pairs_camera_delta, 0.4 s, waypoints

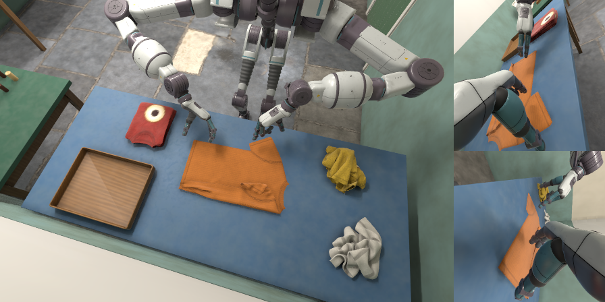R -138 -76 1097, -15 91 38, 97 21 -11, 111, tips 21 -8 153, 30 124 155, 6 124 155. L 197 -84 1092, 9 59 80, 95 -30 11, 85, tips 21 14 152, 22 -128 153, 8 -54 95. Base. Camera 1053, -2 -40 -92

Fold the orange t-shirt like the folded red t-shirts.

R: grip=-17 thumb thumb_x=+0 thumb_y=-4 thumb_z=-1 index index_x=-6 index_y=+4 index_z=-1 middle middle_x=+1 middle_y=-53 middle_z=-26 | L: position x=+0 y=+0 z=+0 grip=+1 thumb thumb_x=+0 thumb_y=-1 thumb_z=+0 index index_x=+0 index_y=-1 index_z=+0 middle middle_x=+1 middle_y=+0 middle_z=-1 | base forward=+0 left=+0 turn_left=+0.0
